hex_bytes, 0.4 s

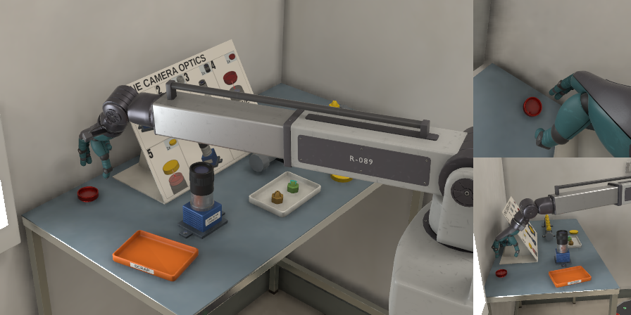R -330 981 1617, 0 100 0, -68 0 74, 68, tips 15 6 122, 23 89 123, 7 89 123, -8 31 78, -18 32 70. Camera 1079, 0 51 86, 100 -1 0

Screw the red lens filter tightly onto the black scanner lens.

86F93FA308087FD7DE43B800800800800800800800800800800800800800800800
